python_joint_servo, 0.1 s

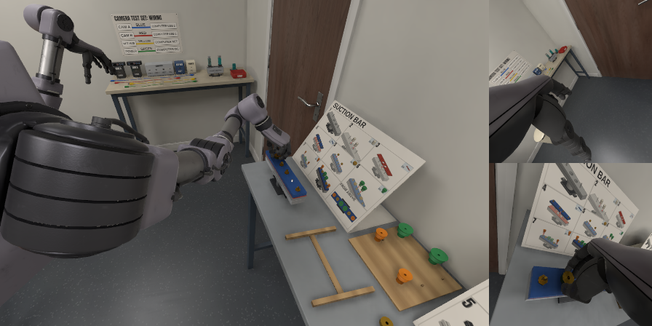R joints 52 -9 38 -42 -91 90, 663 -282 104, 0 0 -100, 11 -99 0, 17, tips 15 30 124, 22 64 125, 5 61 124, -12 43 56, -28 40 51. L joints 48 28 98 29 -108 4, 592 425 346, 0 0 -100, -100 0 0, 96, tips 15 12 123, 26 -105 124, 5 -106 125, -16 -106 122, -40 -102 103. Torso joints 516. Base. Camera -51 -409 623, 74 27 -62, 35 -94 1
right.servo_j([0.902, -0.152, 0.668, -0.736, -1.581, 1.578])
right.gripper.move(0.017)
right.move_thumb(0.015, 0.030, 0.124)
right.move_index(0.022, 0.064, 0.125)
right.move_middle(0.005, 0.061, 0.124)
right.move_ring(-0.012, 0.043, 0.056)
right.move_little(-0.028, 0.040, 0.051)
left.servo_j([0.845, 0.487, 1.711, 0.505, -1.893, 0.069])
left.gripper.move(0.096)
left.move_thumb(0.015, 0.012, 0.123)
left.move_index(0.026, -0.105, 0.124)
left.move_middle(0.005, -0.106, 0.125)
left.move_ring(-0.016, -0.106, 0.122)
left.move_little(-0.040, -0.102, 0.103)
torso.move(0.516)
base.move(0.000, 0.000, 0.000)

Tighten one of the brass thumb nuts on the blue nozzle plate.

right.servo_j([0.912, -0.150, 0.652, -0.735, -1.576, 1.580])
right.gripper.move(0.003)
right.move_thumb(0.020, 0.051, 0.117)
right.move_index(0.021, 0.055, 0.122)
right.move_middle(0.005, 0.054, 0.121)
right.move_ring(-0.012, 0.042, 0.056)
right.move_little(-0.027, 0.039, 0.051)
left.servo_j([0.847, 0.485, 1.709, 0.503, -1.893, 0.068])
